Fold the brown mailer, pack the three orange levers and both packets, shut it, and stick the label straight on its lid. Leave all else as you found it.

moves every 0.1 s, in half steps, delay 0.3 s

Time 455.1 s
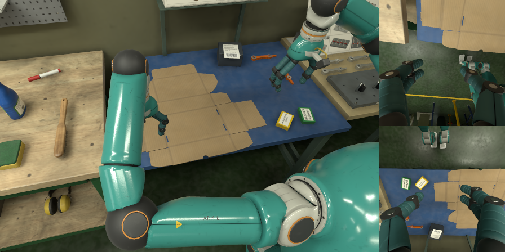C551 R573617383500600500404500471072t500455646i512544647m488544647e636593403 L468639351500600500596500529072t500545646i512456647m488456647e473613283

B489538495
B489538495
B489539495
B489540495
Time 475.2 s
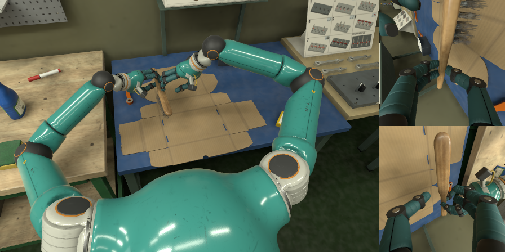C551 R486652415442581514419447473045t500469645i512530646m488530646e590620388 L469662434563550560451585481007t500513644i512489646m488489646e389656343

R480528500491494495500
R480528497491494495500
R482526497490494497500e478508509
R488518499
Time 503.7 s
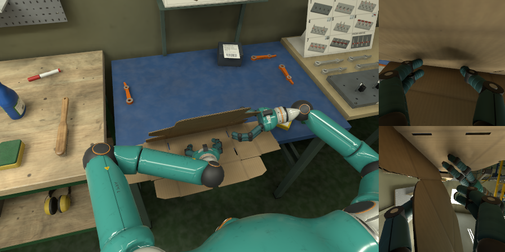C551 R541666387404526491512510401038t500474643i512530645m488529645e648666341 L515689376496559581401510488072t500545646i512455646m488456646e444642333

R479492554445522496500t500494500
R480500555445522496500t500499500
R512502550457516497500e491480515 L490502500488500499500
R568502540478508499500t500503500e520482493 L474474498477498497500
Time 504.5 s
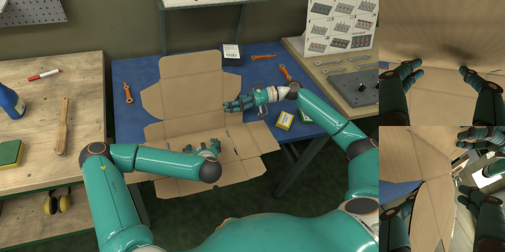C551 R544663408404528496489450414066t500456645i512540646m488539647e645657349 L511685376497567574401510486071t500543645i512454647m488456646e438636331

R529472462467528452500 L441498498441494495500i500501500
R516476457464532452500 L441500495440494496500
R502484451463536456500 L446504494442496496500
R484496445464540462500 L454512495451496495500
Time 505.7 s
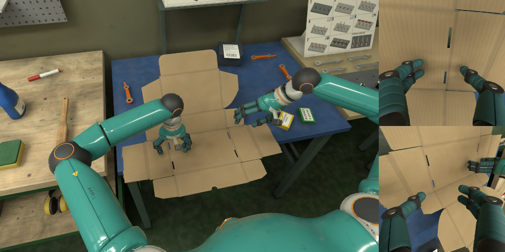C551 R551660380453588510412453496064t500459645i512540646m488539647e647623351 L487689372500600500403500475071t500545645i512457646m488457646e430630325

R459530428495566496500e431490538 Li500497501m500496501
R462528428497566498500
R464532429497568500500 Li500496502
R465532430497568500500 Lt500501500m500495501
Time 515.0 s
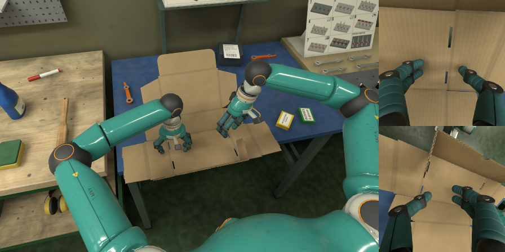C551 R540662380480598494429482432039t500471646i512527647m488528647e623621364 L488689372501600501403501475068t500542645i512458646m488454646e430630325

R562526590509444515500e512526497
R559528588509444515500e504522498
R553540579509444515500
R532566550509446515500
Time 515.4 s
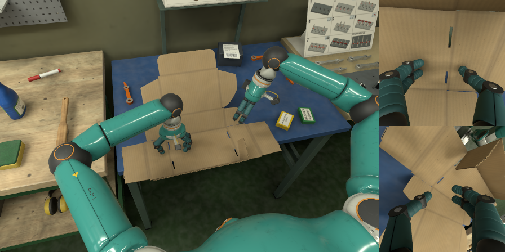C551 R551665396474596490459480411039t500471646i512527647m488528647e628624362 L488689372501600501403501475068t500542645i512458646m488454646e430630325

R506590522510450513500
R468588498508462509500
R444564485505476506500
R466534469
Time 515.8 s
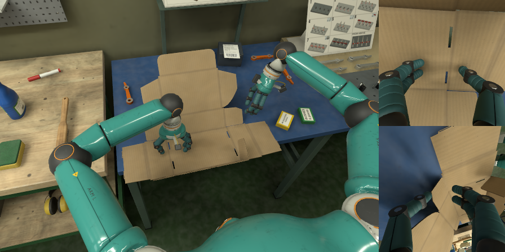C551 R562676412467593483505484401039t500471646i512527647m488528647e626634363 L488689372501600501403501475069t500542645i512458646m488454646e430630325

R503512457e537500485
R518496451497512498500
R511490450491524495500
R498480453489532491500
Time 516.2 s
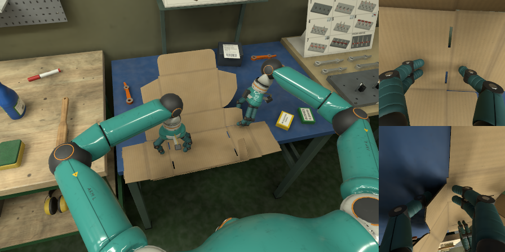C551 R555688408466592481521487403039t500471646i512527647m488528647e624639364 L488689372501600501403501475069t500542645i512458646m488454646e430630325

R487472457490536490500
R475470461493538487500 L496524495498500506500
R467472464495538484500
R457478467496540482500
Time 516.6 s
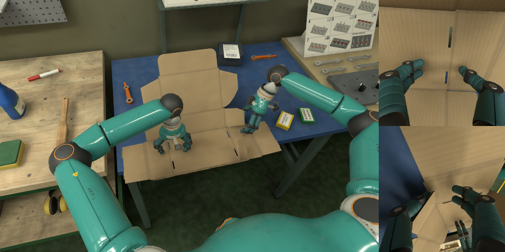C551 R557685396467593482502482402040t500471646i512527647m488528647e634635360 L488689372501600501403501475069t500542645i512458646m488454646e430630325

R451482472499540482500t500501499
R449488478501540483500e457478520
R445494483501540486500t500502499e449480521
R443500489503540487500
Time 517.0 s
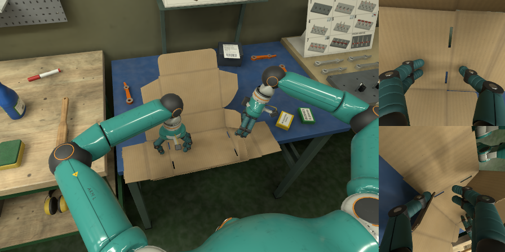C551 R551680389473595487475480405040t500470646i512527647m488528647e631632361 L488689372501600501403501475069t500543645i512458646m488454646e430630325

R442504496503538487500
R444510505504538488500
R444516510504538488500t500502500
R448520515506538489500
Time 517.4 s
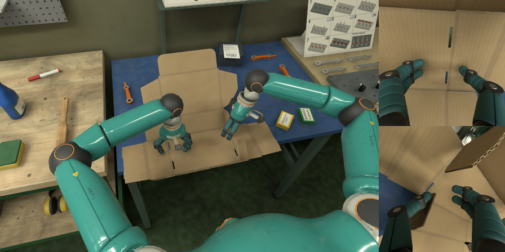C551 R538678385483598496443487419040t500470645i512527647m488528647e617628367 L488689372501600501403501475069t500543645i512458646m488454646e430630325

R450524522506538492500t500502500
R458526528504532495500
R464526530500526500500
R479518521499516502500
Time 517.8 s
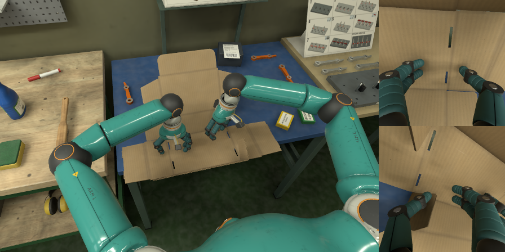C551 R528681387491600502424495435039t500471645i512527647m488528647e606628369 L488689372501600501403501475069t500543645i512458646m488454646e430630325

hold
hold
hold
hold
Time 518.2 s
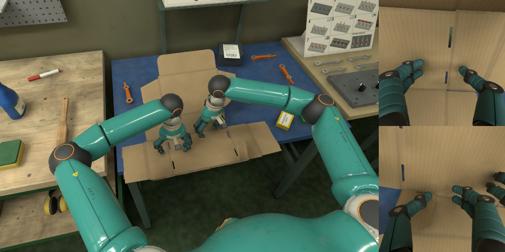C551 R521686392493600505413497451038t500472645i512527647m488528647e597630369 L488689372501600501403501475069t500543645i512458646m488454646e430630325

R510460480500500503500t500491500i500508500m500508500
R526420460500502507500t500484500i500512500m500512500e548458497
R548406454497504513500t500483500e576452490
R564418459492506517500t500492500
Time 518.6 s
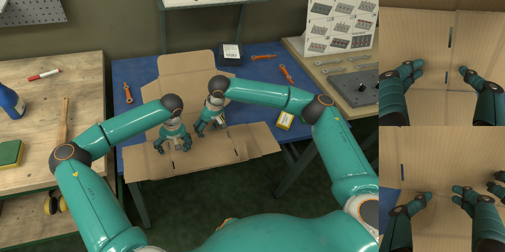C551 R521685392493600505413496451038t500472645i512528647m488528647e599629369 L488689372501600501403501475069t500543645i512458646m488454646e430630325

R581434467490508520500t500499500
R595454472490508520500
R605486482490508520500t500502500
R611512490490508520500
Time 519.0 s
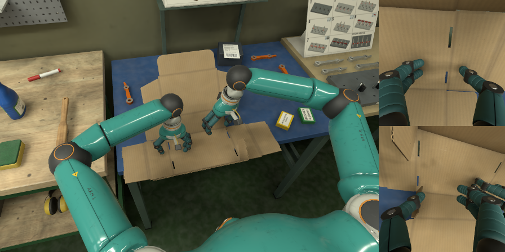C551 R532666383482598503412486454065t500457645i512539647m488539647e618622366 L488689372501600501403501475069t500543645i512458646m488454646e430630325

R615524495491506518500e625504419
R615526498491506518500e615486407
R615526498491508518500e602476397
R612530495493508520500
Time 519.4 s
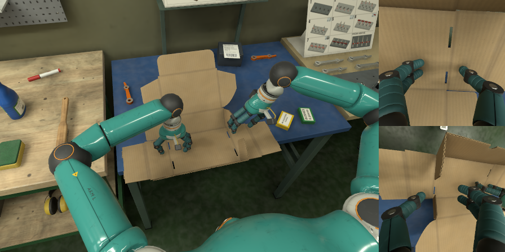C551 R551663379469595499413472461063t500459645i512539647m488539647e639623357 L488689372501600501403501475069t500543645i512458646m488454646e430630325

R602548495493508520500
R586568496491508521500
R561590496492506517500
R534598498496504512500
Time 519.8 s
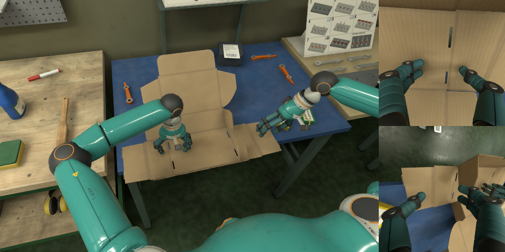C551 R576669378456590496416457467063t500459645i512539647m488539647e661618335 L488689372501600501403501475069t500543645i512458646m488454646e430630325

R496580495498502506500
R465552490
R447524487
R447500490
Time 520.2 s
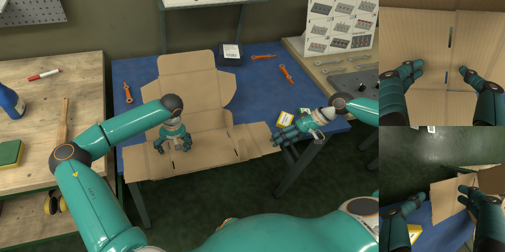C551 R589686377445583494421445473063t500459645i512539647m488539647e667617325 L488689372501600501403501475069t500543645i512458646m488454646e430630325

R469464494
R490432497
R493414500
R484414498
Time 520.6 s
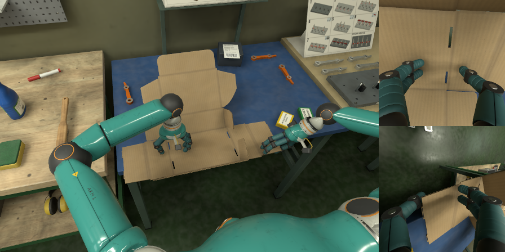C551 R580692375444583494421445474063t500459645i512539647m488539647e666622329 L488689372501600501403501475069t500543645i512458646m488454646e430630325

R469422494501500496500
R453430489502500491500e481492528
R437440487501500486500
R427450484502502484500
